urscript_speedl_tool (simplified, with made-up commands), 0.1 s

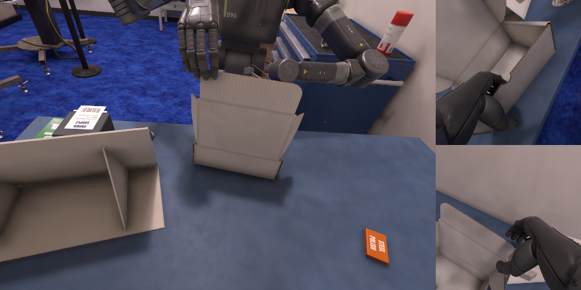R 6 206 446, 17 96 -22, -10 -20 -97, 56, tips 15 12 124, 21 82 125, 4 83 125, -12 84 121, -27 86 109. L 152 484 561, 2 100 3, 52 -3 85, 58, tips 15 -11 124, 22 -85 126, 4 -82 125, -13 -84 122, -28 -85 109. Base. Camera 503, 5 69 72, 100 -8 0

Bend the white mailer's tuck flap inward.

right: speedl(in_tool([0.052, -0.058, 0.045, -0.01, -0.09, 0.04]), a=5)
right: rq_move(103)
right: set_thumb([0.000, 0.000, 0.000])
right: set_index([0.000, 0.000, 0.000])
right: set_middle([0.000, 0.000, 0.000])
right: set_ring([0.000, 0.000, 0.000])
right: set_little([0.000, 0.000, 0.000])
left: speedl(in_tool([0.000, 0.000, 0.000, 0.00, 0.00, 0.00]), a=5)
left: rq_move(93)
left: set_thumb([0.000, 0.000, 0.000])
left: set_index([-0.002, 0.012, -0.001])
left: set_middle([0.009, -0.013, 0.001])
left: set_ring([0.000, 0.000, 0.000])
left: set_little([0.000, 0.000, 0.000])
set_base([0.000, 0.000, 0.00])
